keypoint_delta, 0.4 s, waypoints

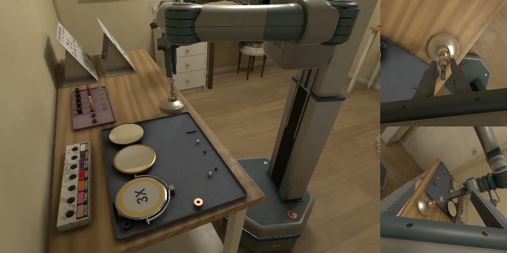R -10 307 1260, 20 33 -92, -57 -72 -39, 128. L -84 436 1026, 0 100 0, 44 0 90, 30. Base. Camera 614, 0 58 81, 100 0 0

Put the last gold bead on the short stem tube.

R500500500 L539493464499499500499499500
